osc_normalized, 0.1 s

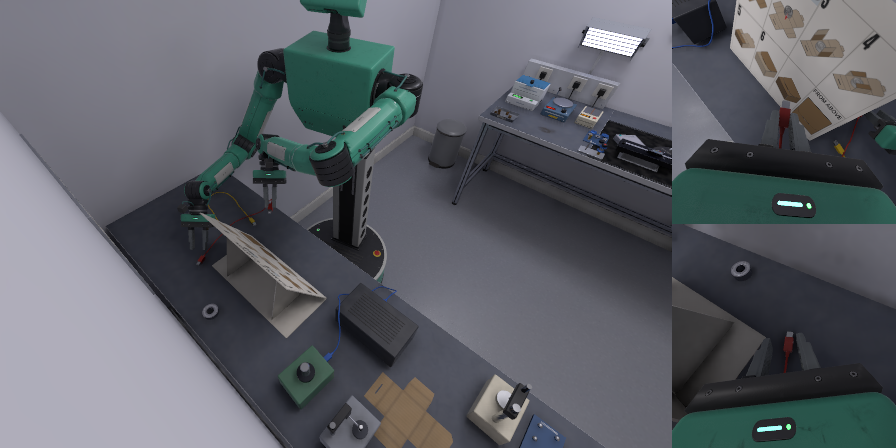R 658 -274 919, 63 32 -71, 45 -89 1, 36. L 455 -67 1059, 57 29 -77, 45 -89 0, 15. Base. Camera 1066 510 1879, -59 -30 -75, -46 89 1

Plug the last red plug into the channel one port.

[0.009, -0.002, -0.066, 0.000, 0.000, -0.021, 0.34, 0.000, 0.000, 0.000, 0.000, 0.000, 0.000, 1.00, 0.000, 0.000, 0.000]
